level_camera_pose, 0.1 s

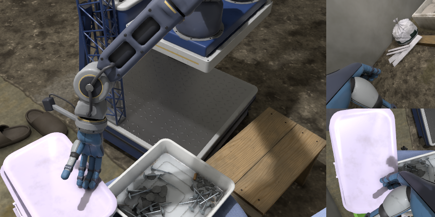R -187 657 435, -29 43 -85, 14 90 41, 81, tips 13 -11 103, 18 87 105, 4 88 106, -10 90 102. L 705 527 1016, 0 100 0, -80 0 60, 81, tips 13 10 103, 18 -89 104, 3 -89 105, -11 -90 102. Camera 1321, 0 71 70, 100 0 0
R453664359471543415514590541081t500500500i500500500m500500500r500500500 L676632504500600500420500560081t500500500i500500500m500500500r500500500

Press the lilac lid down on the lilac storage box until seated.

R453665359471544415514590541081t500499500i500503499m500502500r500501501
